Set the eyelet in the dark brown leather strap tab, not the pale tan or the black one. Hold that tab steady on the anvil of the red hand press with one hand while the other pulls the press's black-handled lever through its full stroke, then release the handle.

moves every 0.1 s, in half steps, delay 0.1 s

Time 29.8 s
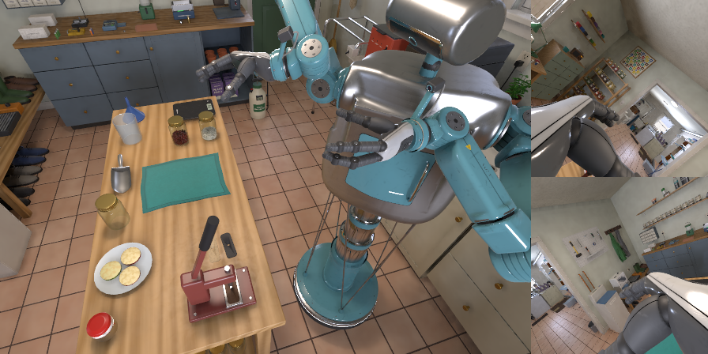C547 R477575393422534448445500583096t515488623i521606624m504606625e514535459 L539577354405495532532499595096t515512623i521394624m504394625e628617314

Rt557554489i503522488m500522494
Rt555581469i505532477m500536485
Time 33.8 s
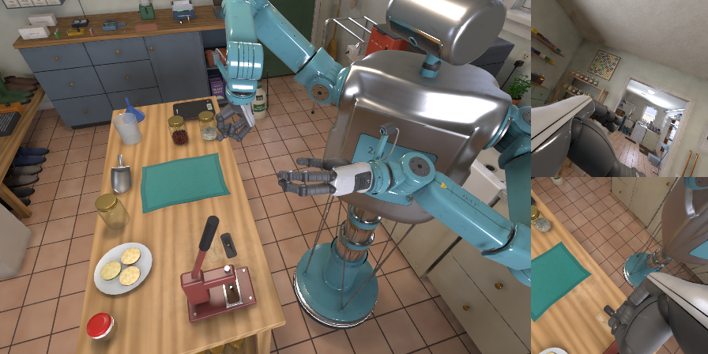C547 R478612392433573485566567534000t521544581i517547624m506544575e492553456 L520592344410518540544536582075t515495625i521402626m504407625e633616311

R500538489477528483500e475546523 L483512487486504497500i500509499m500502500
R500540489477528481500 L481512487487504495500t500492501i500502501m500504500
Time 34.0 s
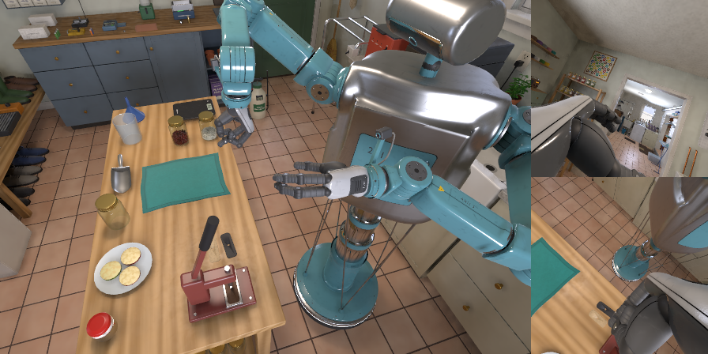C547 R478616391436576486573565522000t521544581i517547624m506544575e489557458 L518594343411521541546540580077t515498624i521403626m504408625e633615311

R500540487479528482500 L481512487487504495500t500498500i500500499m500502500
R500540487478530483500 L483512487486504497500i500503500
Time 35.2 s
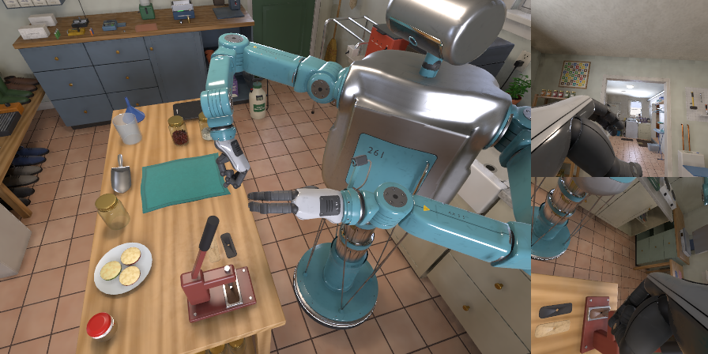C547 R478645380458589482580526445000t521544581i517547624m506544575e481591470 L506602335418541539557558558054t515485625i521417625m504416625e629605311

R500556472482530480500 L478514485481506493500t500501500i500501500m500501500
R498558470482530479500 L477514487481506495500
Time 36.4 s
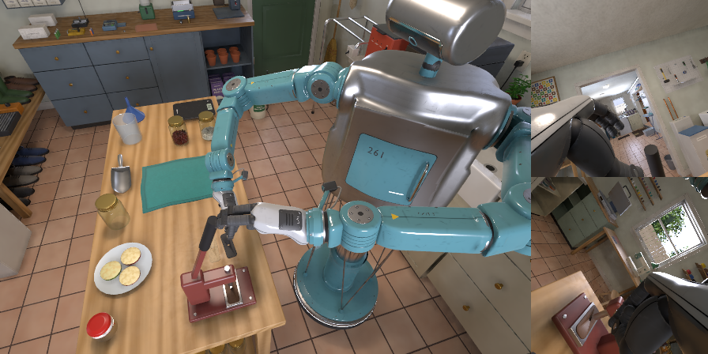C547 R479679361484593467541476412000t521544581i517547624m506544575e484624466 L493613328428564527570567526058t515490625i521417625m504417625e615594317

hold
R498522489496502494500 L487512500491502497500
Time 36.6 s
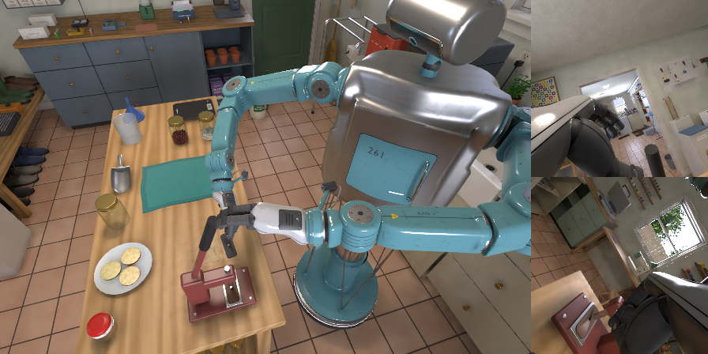C547 R479679361484593467540476412000t521544581i517547624m506544575e484624466 L493613328428564527570567526058t515490625i521417625m504417625e615593318

R496546475490506486500 L475526499479504492500
R495564466486510480500 L464532499474504490500
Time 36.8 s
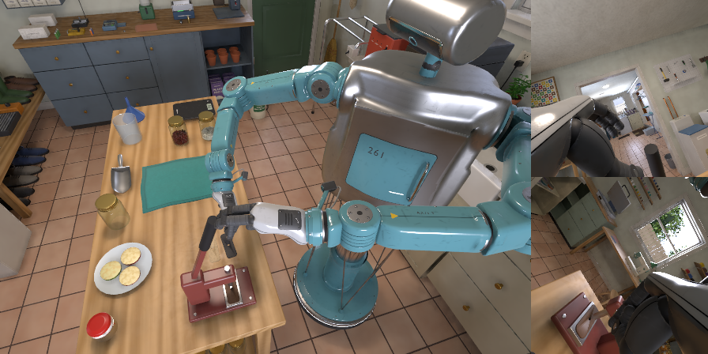C547 R479681361485593466539474412000t521544581i517547624m506544575e484625466 L492614328429565526570567524058t515490625i521417625m504417625e614593318

R493568461484510479500 L465528502476504491500t500498500i500503500m500503500
R493562461487508484500 L471524509483504494500t500496500m500501500
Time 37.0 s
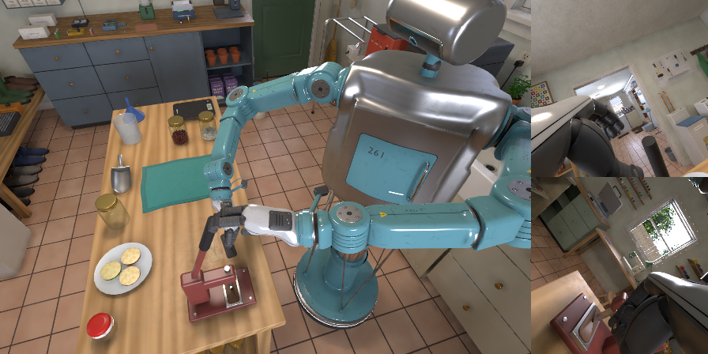C547 R479687357491592462534468412000t521544581i517547624m506544575e487634463 L488617328432570521573566517058t515490625i521417625m504417625e610592321

R492554463489506490500 L475524514t500487499i500508500m500504500
R495546468 L474526518t500496500i500504500m500504500
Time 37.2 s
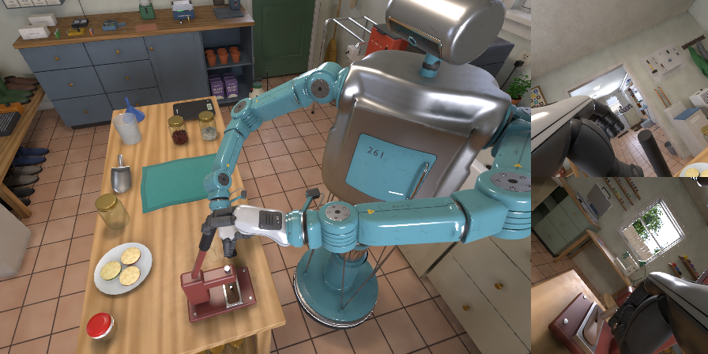C547 R478693354495591459530462413000t521544581i517547624m506544575e491642459 L486619328433572518575566512056t515489625i521418625m504418625e606592325

R494540475499502497500 L473528522t500497500m500502500
R493532485 L475526521t501488498i500509499m500507499
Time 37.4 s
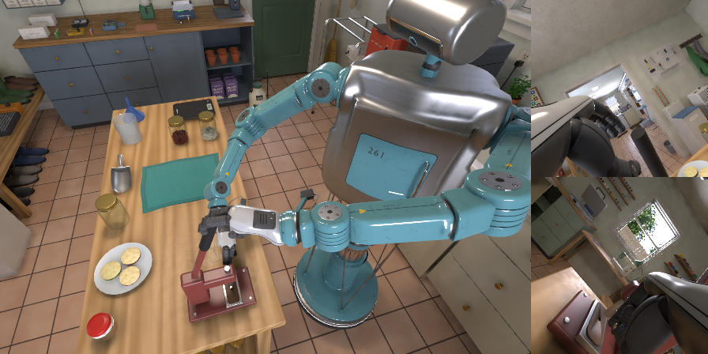C547 R478699349497590456527458414000t521544581i517547624m506544575e494648455 L483622330434573517575565510045t515482624i521423626m504420625e603594327

R495526492500500500500 L479522518t500497500i500505500m500504500
R500520496 L485516512t500497500i500505500m500505500
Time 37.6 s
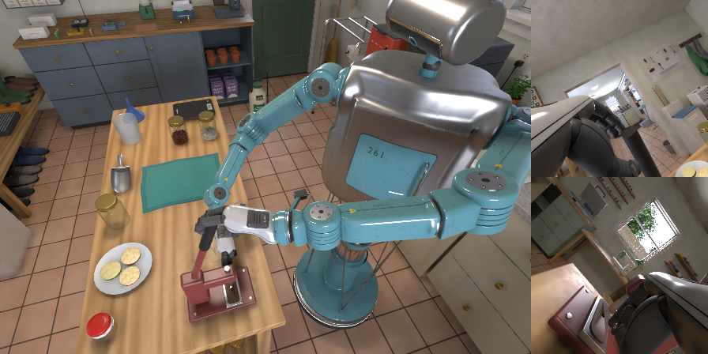C547 R477702347498590456527458413000t521544581i517547624m506543574e495650452 L480625333434573517575565510043t515481624i521424625m504422625e600596329

R501518496 L488512508t499499501i500499501m500504501
R501516496 L492508505i500498500m500505500
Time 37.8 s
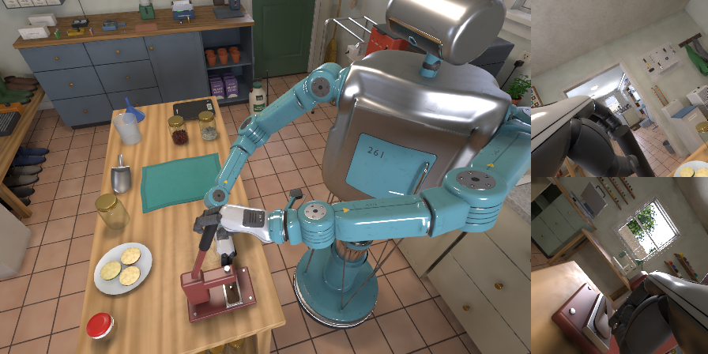C547 R477705347498589455527458414000t521544581i517547624m506543574e497651450 L478627334434573517575565510035t516477624i521428625m504425625e599598331

R500512500 L494506504t500497500m500505500
R499510502 Lt500495500m500506500
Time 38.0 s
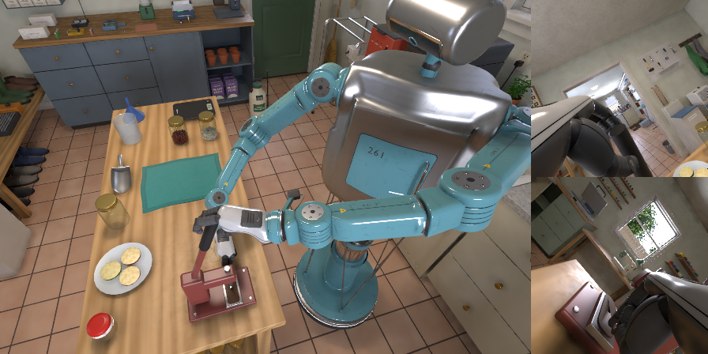C547 R477706347498590456527458414000t521544581i517547624m506544574e497652449 L477628335434573517575565510033t515476624i521427626m504428626e598599333

R497508501 L497502501m500505500
R498506499 Lt500496500m500505500
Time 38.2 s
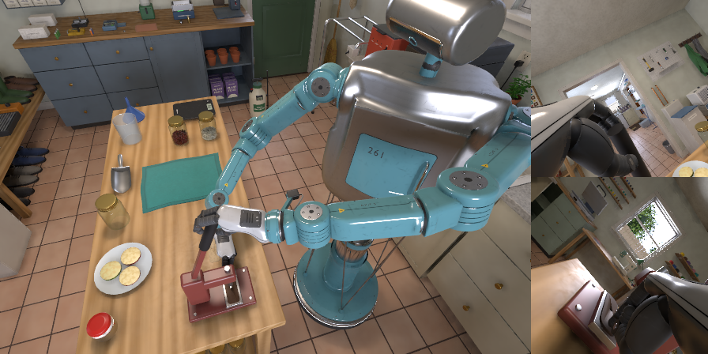C547 R477707347498590456527458414000t521544581i517547624m506544574e498653449 L477628335434573517575565510031t515475624i521426625m504431625e597600333

Lt501492498i500506499m500501499
Lt502481494i499513497m500504498
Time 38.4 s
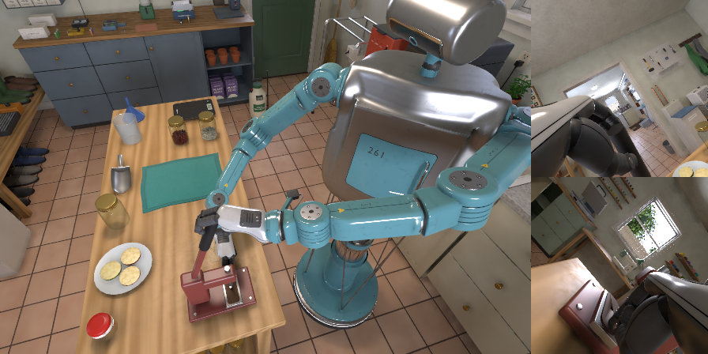C547 R477708347498590456527458414000t521544581i517547624m506544574e498653449 L477628335434573517575565510028t515474625i521426625m504434625e597600333

Lt503470488i499520494m500507496
Lt503470487i499517495m500508496
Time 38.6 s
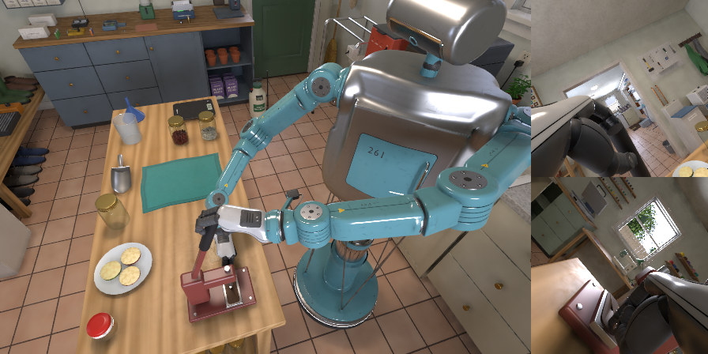C547 R477708347498590455527458414000t521544581i517547624m506544574e498653449 L477629335434573517575565510023t515472624i521432624m504435625e597600333

Ri500502501 Lt503469488i500518495m500510497
R500506500 Lt503470488
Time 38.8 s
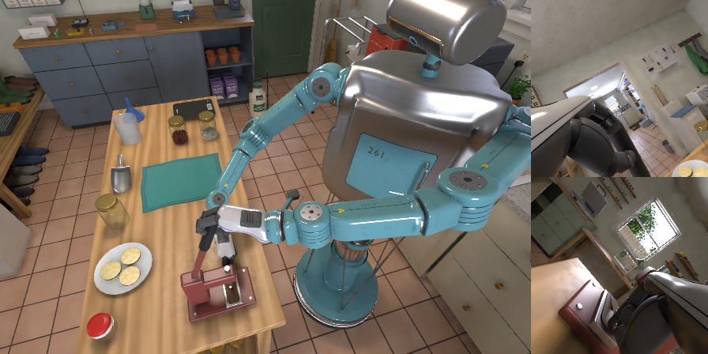C547 R477708347498590456527458414000t521544581i517547624m506544574e498653449 L477629335434573517575565510020t516470624i521433624m504436624e597600333

R500508500
Lt502472489i499515495m500507497
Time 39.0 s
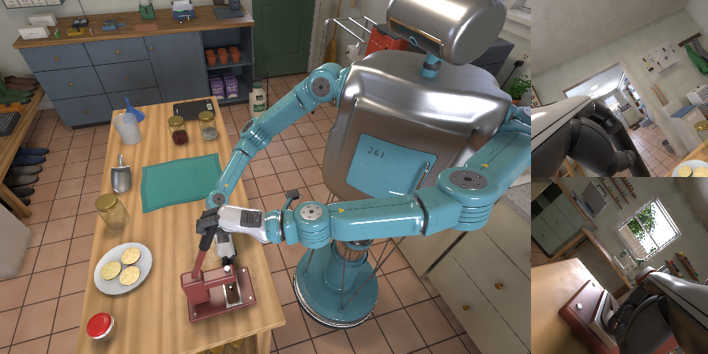C547 R477708347498590455527458414000t521544581i517548624m506544574e498653449 L477629335434573517575565510019t516470624i522433624m504437624e597600333

Lt502476491i499512496m500505497
Ri499501500 Lt501480493i499510497m501504498
Lt501482494i499509498m501503499
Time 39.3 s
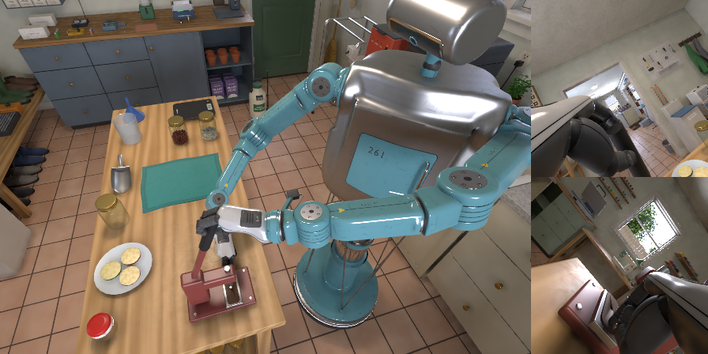C547 R477708347498589455527458414000t521544581i517548625m506544574e498653449 L477629335434573517575565510020t516470624i521433625m504437624e597599333

L498498499t501479493i499511497m501505499
Ri499502501 L506502502t502471488i499517495m500508497
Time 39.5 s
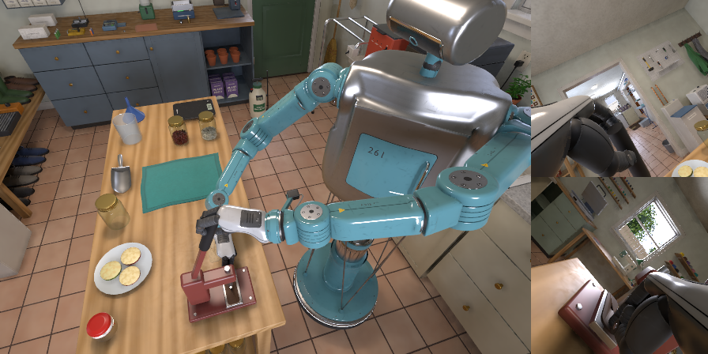C547 R477708347498589455527458414000t521544581i517549625m506544574e498653449 L477629335434573517575565510020t516470624i521433625m504436624e597599333

Ri499503501 L517508506500500504500t503470487i499518494m500509496
R502508501 L540520513498500510500t503469487i499520493m500511496
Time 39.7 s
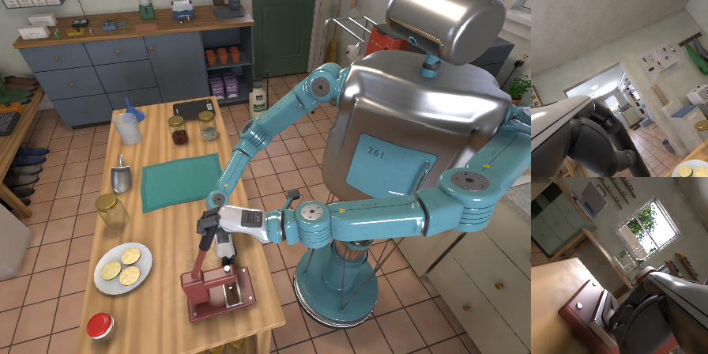C547 R477708347498589455527458414000t521544581i517551625m506544574e498653449 L478629335434573517575565511019t515469624i521433625m504436625e598600332

R502508501i500499500 L558532517495500513500m501511496
Ri500497499 L567544520494500515500i499520493
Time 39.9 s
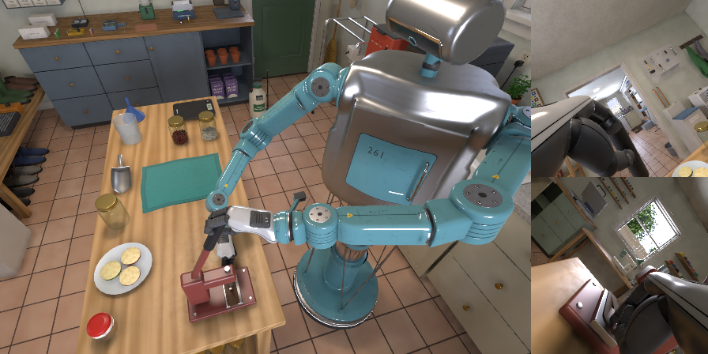C547 R477708347498589455527458414000t521544581i516553626m506544574e498653449 L482631337431571516572568510018t515468623i521433625m503436625e602603328

Ri500496499 L569556521496502518500
L567566520496502518500e574622491
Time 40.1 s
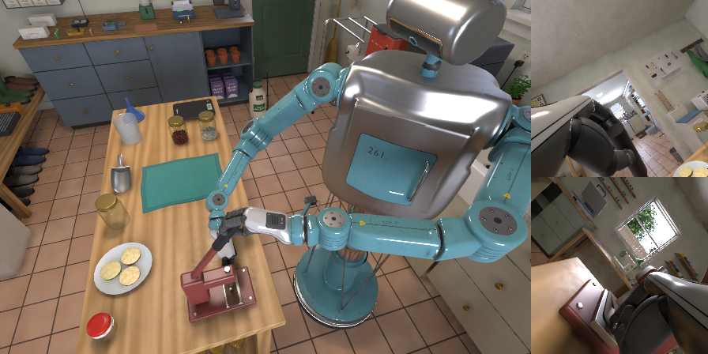C547 R477708347498589455527457414000t521544581i516553626m506544574e498653449 L489636339427567514568573509018t515468624i521434624m504436625e609612323

Ri500496499 L563572521496500516500
R501508503i501494498 L553576518496500516500
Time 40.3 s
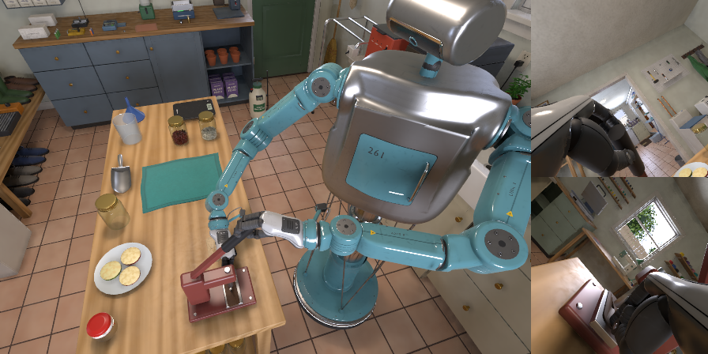C547 R477708347498589455527457414000t521544581i516553626m506544574e498653449 L496642341422562513563577507018t515468624i521435624m504436625e617624321

Ri501493498 L543578516497502514500
Ri501492498 L536578513496502511500
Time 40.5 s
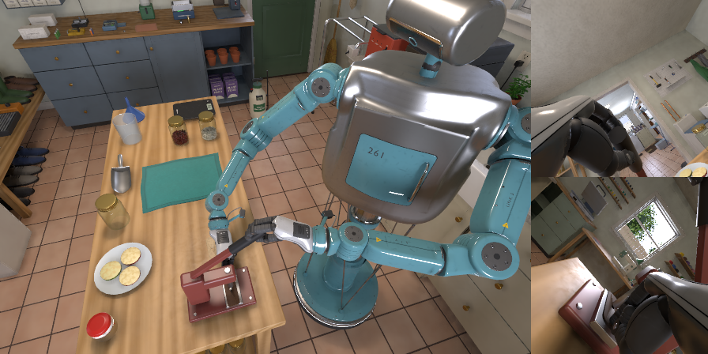C547 R477708346498589455527457414000t521544581i516553626m506544574e498653449 L501648342419557512558581506018t514469624i521435624m504436625e624638325

Ri502491497 L526574510497502509500t505469487i499516495m501513496
R499510502 L519566507497500508500
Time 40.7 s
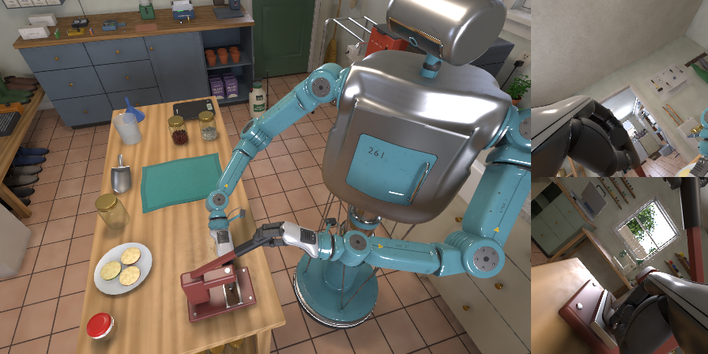C547 R477708346498589455527457414000t521544581i517551625m506544574e498653449 L505655343416553511554584504018t513469624i521436624m504435625e628650332

Ri501492497 L513558505498500506500
Ri501492497 L508552503499500502500t506467486m501514494
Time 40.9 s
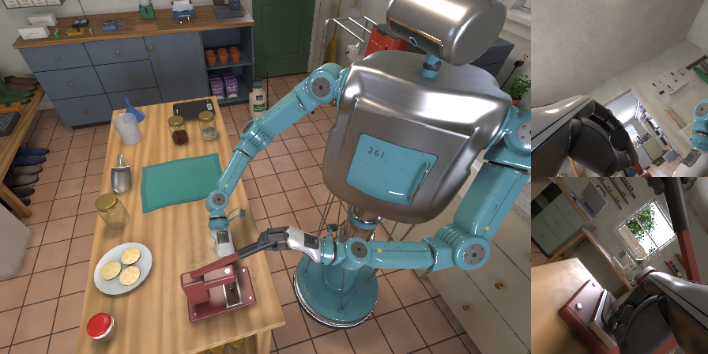C547 R477708346498589455527457414000t521544581i517549625m506544574e498653449 L507660344414549511550587504019t513470624i521437624m504435625e630658342

Ri501492497 L506548502
R501510503i501492497 L502542501501500496500
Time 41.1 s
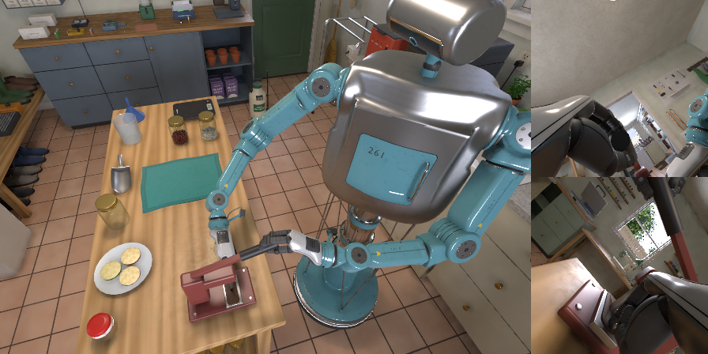C547 R477708346498589455527457414000t521544581i517548625m506544574e498653449 L508664344413547510548588503020t513470624i521437624m504434625e631663349

L500540500t508466486i499513496
L499544502
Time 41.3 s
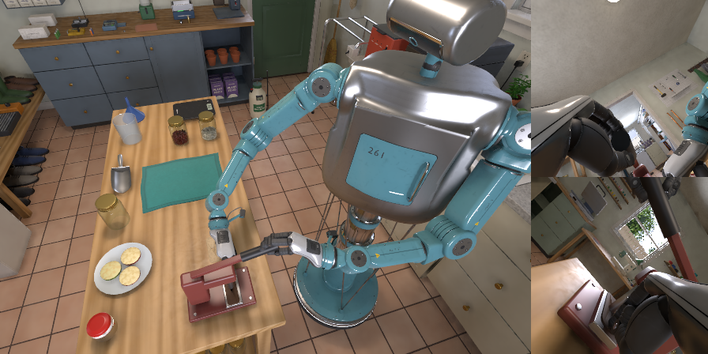C547 R477708346498589455527457414000t521544581i517548624m506544574e498653449 L508666344412546510546588503020t512469624i521436624m505433625e631664352

L499548502t506469486i499517494m500515495
L497546501
